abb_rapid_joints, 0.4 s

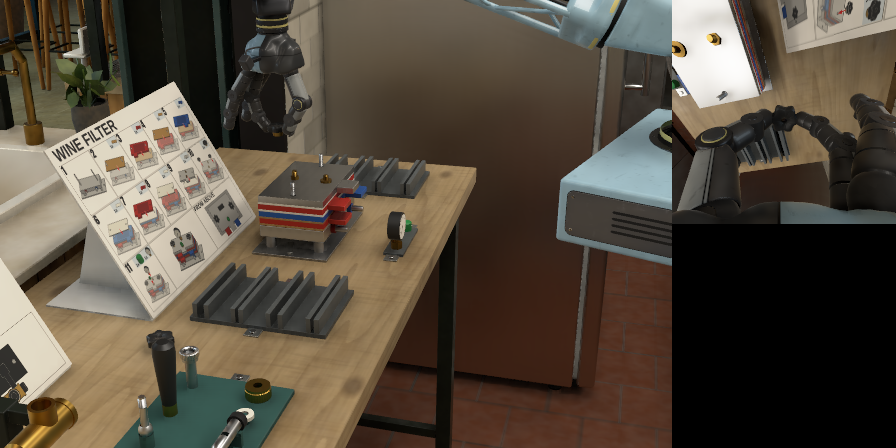R joints -21 67 -58 71 56 71 -41, 887 -109 174, 0 0 -100, 100 6 0, 28, tips 0 -27 175, 30 94 176, 0 25 177, -30 97 175. Torso joints 630. Camera -209 1205 684, 54 -74 -39, -81 -58 -2
MoveAbsJ [-20.7,67.4,-58.2,70.5,56.3,70.6,-40.6], vmax, fine, tool0;
g_MoveTo 28.3;
Set_thumb [0.0,-26.7,175.0];
Set_index [30.3,94.3,176.3];
Set_middle [0.0,24.9,177.5];
Set_ring [-30.3,97.3,175.3];
Set_torso [630.2];

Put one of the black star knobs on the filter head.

MoveAbsJ [-22.0,59.7,-54.2,80.7,49.9,65.6,-78.7], vmax, fine, tool0;
g_MoveTo 13.7;
Set_thumb [0.0,2.6,162.2];
Set_index [30.3,94.2,176.3];
Set_middle [0.0,-19.4,153.8];
Set_ring [-30.3,94.6,176.4];
